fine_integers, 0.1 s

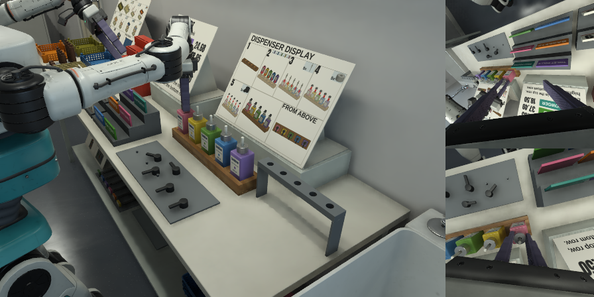R 597 -75 950, 0 1 -100, 62 78 0, 31. L 539 174 1090, 21 -60 -77, 41 77 -48, 128. Base. Camera -178 -895 1445, 66 55 -51, 64 -77 0
59710,-7535,95045,-10364,-29643,-82,3107,53946,17391,109013,4854,26342,-8269,12800,0,0,0

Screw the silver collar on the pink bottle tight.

59631,-7598,94845,-15953,-27061,-84,123,53968,17366,109017,4854,26344,-8265,12800,-7,11,0
